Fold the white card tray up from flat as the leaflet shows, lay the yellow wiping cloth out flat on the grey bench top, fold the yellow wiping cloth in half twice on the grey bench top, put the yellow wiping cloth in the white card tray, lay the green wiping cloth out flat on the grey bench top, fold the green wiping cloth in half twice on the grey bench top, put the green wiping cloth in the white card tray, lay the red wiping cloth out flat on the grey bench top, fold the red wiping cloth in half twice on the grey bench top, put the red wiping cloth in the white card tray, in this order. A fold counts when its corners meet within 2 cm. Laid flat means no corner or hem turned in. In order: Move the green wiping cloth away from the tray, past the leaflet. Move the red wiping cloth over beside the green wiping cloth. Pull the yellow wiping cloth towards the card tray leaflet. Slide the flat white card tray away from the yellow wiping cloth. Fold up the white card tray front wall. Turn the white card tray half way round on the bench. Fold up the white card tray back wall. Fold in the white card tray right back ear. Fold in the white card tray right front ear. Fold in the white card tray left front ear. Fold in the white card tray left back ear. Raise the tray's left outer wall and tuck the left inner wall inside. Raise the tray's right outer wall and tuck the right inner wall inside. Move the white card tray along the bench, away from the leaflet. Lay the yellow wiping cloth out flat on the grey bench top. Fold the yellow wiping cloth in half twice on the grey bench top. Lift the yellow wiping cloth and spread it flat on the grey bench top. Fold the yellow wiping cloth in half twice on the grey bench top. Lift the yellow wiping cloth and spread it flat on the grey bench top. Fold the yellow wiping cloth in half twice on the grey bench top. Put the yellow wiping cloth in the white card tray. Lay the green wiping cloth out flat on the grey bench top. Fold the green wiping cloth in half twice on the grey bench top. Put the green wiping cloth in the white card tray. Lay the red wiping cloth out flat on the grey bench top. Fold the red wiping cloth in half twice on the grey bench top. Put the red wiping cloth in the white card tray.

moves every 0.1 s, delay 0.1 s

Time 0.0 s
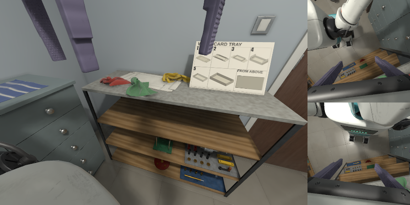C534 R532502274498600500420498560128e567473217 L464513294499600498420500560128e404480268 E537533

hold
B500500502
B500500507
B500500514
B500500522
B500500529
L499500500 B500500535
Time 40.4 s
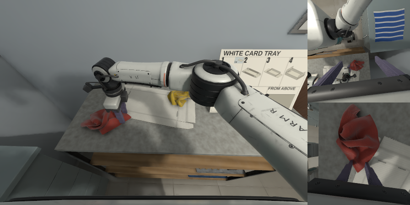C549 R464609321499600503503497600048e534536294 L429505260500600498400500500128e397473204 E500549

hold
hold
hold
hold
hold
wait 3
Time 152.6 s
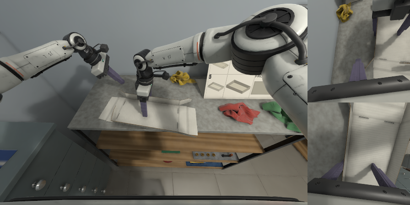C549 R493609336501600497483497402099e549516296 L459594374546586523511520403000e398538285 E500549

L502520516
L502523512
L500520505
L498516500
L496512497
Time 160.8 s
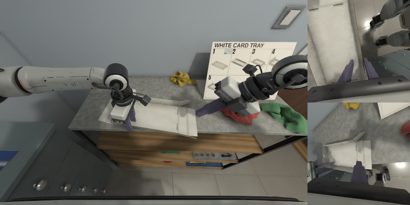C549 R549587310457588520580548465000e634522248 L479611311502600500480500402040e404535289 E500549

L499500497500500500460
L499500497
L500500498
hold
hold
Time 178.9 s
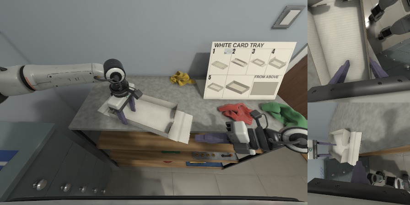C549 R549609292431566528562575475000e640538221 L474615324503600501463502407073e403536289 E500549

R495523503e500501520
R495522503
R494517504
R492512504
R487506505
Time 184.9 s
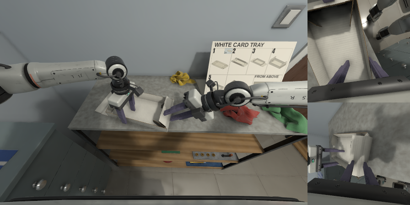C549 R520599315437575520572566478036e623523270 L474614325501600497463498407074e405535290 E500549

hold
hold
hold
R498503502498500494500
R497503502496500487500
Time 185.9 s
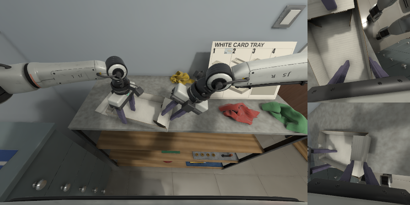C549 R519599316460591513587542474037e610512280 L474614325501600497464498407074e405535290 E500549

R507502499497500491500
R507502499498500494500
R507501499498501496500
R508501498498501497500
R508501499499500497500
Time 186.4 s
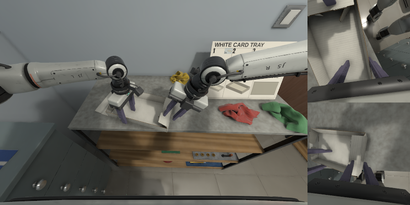C549 R521598315471595510591531472037e605508282 L474614325501600497463498407073e405535290 E500549

R506502499
R503502500
hold
hold
hold
R498503502499500498495
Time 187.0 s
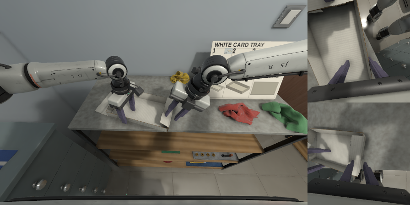C549 R523598314472596510591530472037e605507281 L474614325501600497463498407073e405535290 E500549

R495505502499500496491
R494506503499500496500
R495507502498500496500
R497507502498500496500
R499508501498500495496
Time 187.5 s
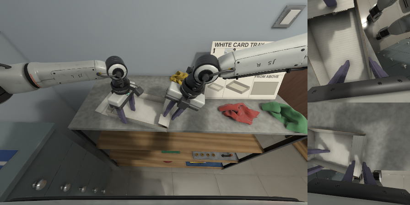C549 R520599315477597508593524472028e600507285 L474614325501600497463498407073e405535290 E500549

R499509501498500494500
R500510500498500493500
R501512500498500494500
R501514500497500494496
R502516500497500493500
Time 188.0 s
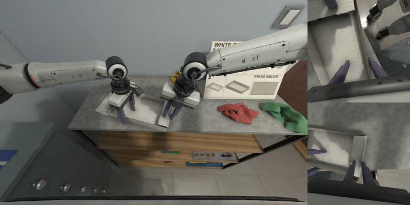C549 R520600316486599506595515472024e593505288 L474614325501600497463498407073e405535290 E500549

R502517500498500493500
R501513500
hold
hold
R502509500499500501506
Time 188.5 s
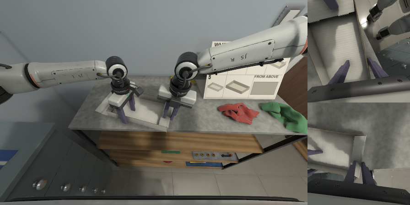C549 R520601316493600504596508471021e588505290 L474614325501600498463498407073e405535290 E500549

R503506500500500504513
R504502499501500505500
R505499499501500504516
R504497499501500504500
R504496500501500504504
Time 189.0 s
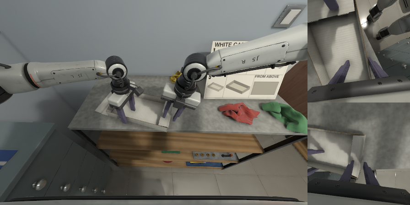C549 R521601315487599505595514471037e594505287 L474613325501600497463498407072e405535290 E500549

R504496500501500504500
R504495500501500504500
R504496500501500504500
R504496500501500503500
R504497500500500502500
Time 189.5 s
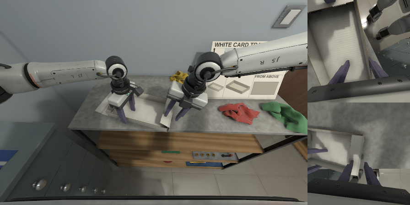C549 R523598314479597508593523472042e602506283 L474614325501600497463498407073e405535290 E500549

R503498500500500502500
R501499500
hold
hold
R500501501
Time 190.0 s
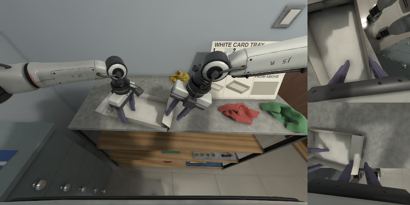C549 R524596314476597508593526472042e605506281 L474614325501600497463498407073e405535290 E500549

hold
R497503502500500498500e491495504
R494505503499500496494
R494505503498500495500
R495504502498500496500
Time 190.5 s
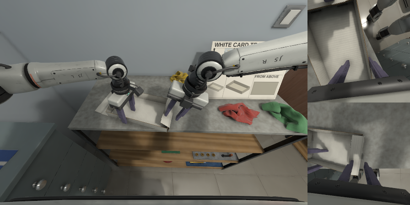C549 R523597314480598507594522472042e601505283 L474614325501600497463498407073e405535290 E500549

R497504501499500496500
R499505501499500496500
R500506501499500497500
R500506502499500497500
R500506501499500497500
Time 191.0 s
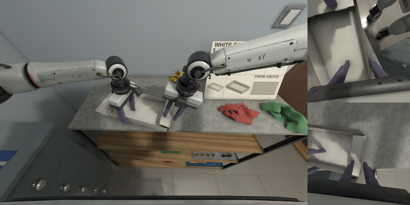C549 R522599315486599505595515472036e595504286 L474614325501600497463498407073e405535290 E500549

R499506501499500497496
R500507501499500497500
R500506501
R501505500
R501504500
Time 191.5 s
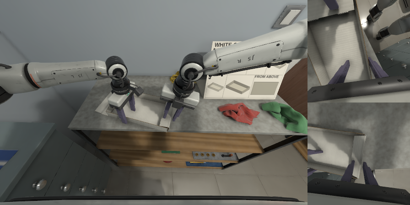C549 R521601315490599504595511471032e591505288 L474614325501600497463498407073e405535290 E500549

hold
hold
hold
hold
R501505500499500497500
R501507500499500496494
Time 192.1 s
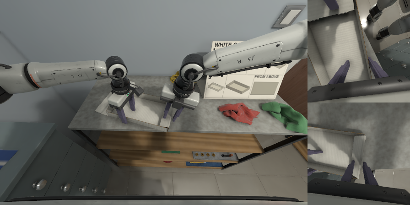C549 R521602315490599505595511471032e591505288 L474614325501600497463498407073e405535290 E500549

R501508500499500496500
R501507500498500497491
R501506500498500497500
R502506500499500497487
R503505500499500497500
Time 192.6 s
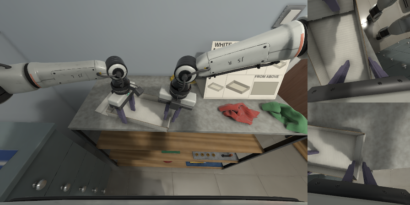C549 R521604315496600502596505471024e587505290 L474614325501600497463498407073e405535290 E500549

R502504500499500497500
R502503501
hold
hold
R501502501500500499496
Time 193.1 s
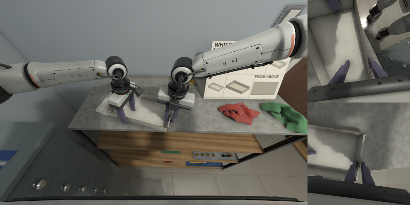C549 R521605315499600502596501471020e585506291 L474614325501600497463498407073e405535290 E500549

R501502500500500498492
R501501500499500497500
R503501500499500497493
R503501500499500498500
R503501500499500498493
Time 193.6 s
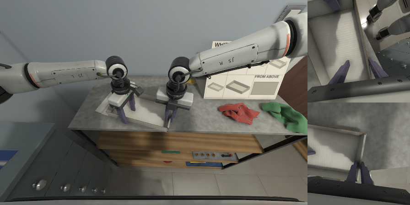C549 R521605315501600501596499471014e583505291 L474614325501600497463498407072e405535290 E500549

hold
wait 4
R503502500
R503504500
R503505500
R503507500
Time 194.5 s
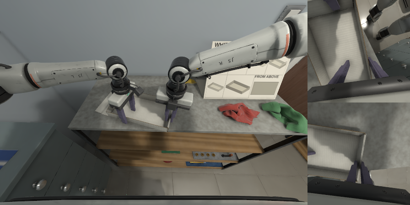C549 R521605315501600501596499471014e583506292 L474614325501600497463498407073e405535290 E500549

R503508500
R503510500
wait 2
R503507500500500499500
R503505500500500500500
R503503500500500501500
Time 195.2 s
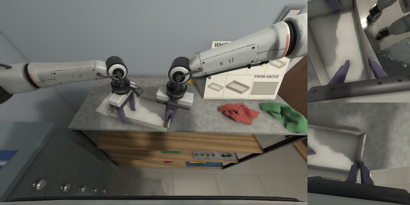C549 R521605315501600501596500471013e583506292 L474614325501600497463498407073e405535290 E500549

R503501500500500501500
R503501500501500503500
R503500500501500505500
R503500500501500506500
R502500501501500505500
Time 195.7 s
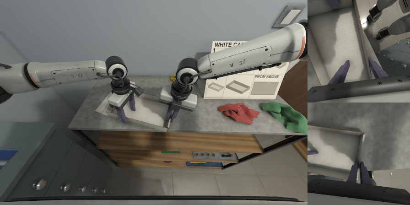C549 R522605315493600504595508471010e589506290 L474613325501600497463498407073e405535290 E500549

R502500501502500505495
R501499501502500506500
hold
hold
hold
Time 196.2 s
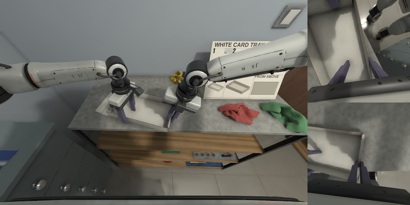C549 R522605315486599506595515471009e595507288 L474614325501600497463498407073e405535290 E500549

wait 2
R502500500501500504500
R503500500502500507500
R504500499502500507500
R505500499501500507500
R504500500501500507500
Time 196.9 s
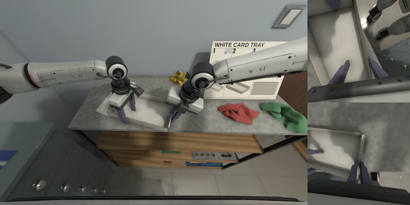C549 R522605314479597508593522472011e599508286 L474613325502600497463498407073e405535290 E500549

R503500500501500506500
R503500500501500504500
hold
hold
hold
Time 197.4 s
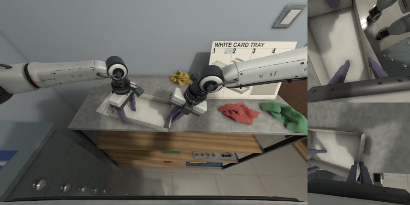C549 R523605314472595510591530472013e604510283 L475614325502600497462498407073e405535290 E500549

hold
R503501500499500497508e495495501
R502502500498500494514
R502503500498500493510
R502504500498500493500
R500503501497500492500
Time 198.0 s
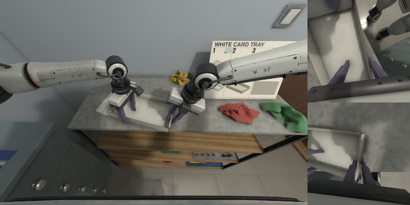C549 R523605314479597508593523472027e600508285 L474613325502600497462498407073e405535290 E500549

R499502501497500491500
R499502501498500491500
R500502501498500491500
R501502501497500491500
R501501500497500492500
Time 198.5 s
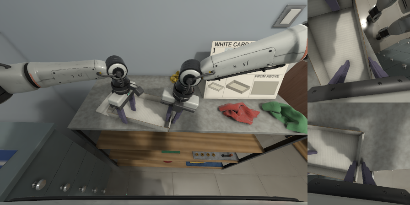C549 R523606314495600503596506471023e589506290 L474613325502600497462498407073e405535290 E500549

R500501500499500495500
hold
hold
R501499501
R502498501
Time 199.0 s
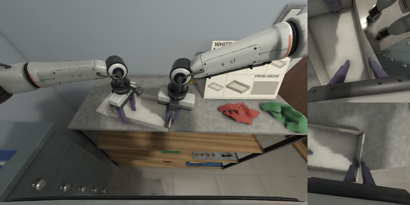C549 R523606314502600501596498471023e584505291 L474613325502600497462498407073e405535290 E500549

R502498501
R503499500
R503499500
R503499500499500499500
R504499500
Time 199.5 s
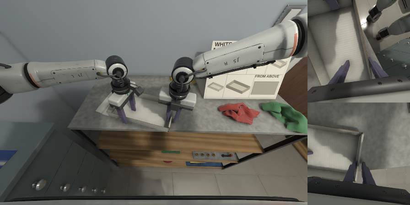C549 R524605314502600502596499471024e585505290 L474613325502600497462498407073e405535290 E500549

R505500500
R506500499
R507500499
hold
hold
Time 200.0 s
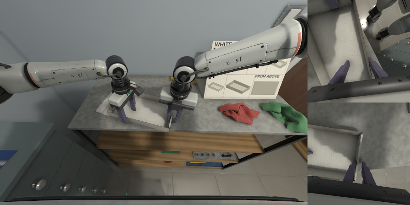C549 R525604314502600501596499471025e586505290 L475613325502600497462498407073e405535290 E500549

R504501500
hold
R504501500499500499494
R503501500
R503501500500500499491
R503501500
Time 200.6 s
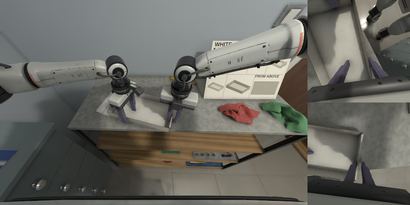C549 R524604314501600501596500471018e587505290 L475613325502600497462498407073e405535290 E500549

R503501500500500499494
R502500500
R501500501499500499494
R500500501499501500500
R500500500
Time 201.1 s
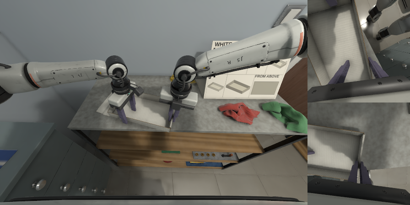C549 R524604314500600501596500471009e587505290 L475613325502600497462498408073e405535290 E500549

R499500500500500500500
hold
R498500501500500500500
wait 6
R501500500500500500504
R503501499500500499511
